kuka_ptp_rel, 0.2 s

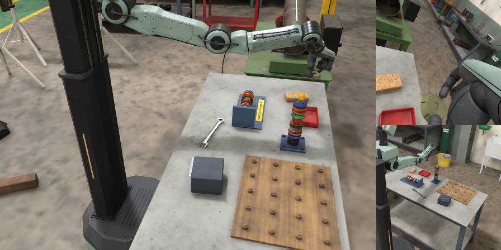R joints -4 69 34 29 -76 -47, 877 170 219, 1 5 -100, 63 78 5, 22, tips 22 28 129, 23 84 131, 8 54 76, -13 51 68. Torso joints 672. Base. Camera 675 -1280 894, -21 80 -56, 97 24 -2

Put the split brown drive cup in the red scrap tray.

PTP_REL {A1 -0.01, A2 0.28, A3 -0.22, A4 -0.01, A5 -0.06, A6 0.05}
GRIP(6.6)
SET_torso({t1 -13.5})
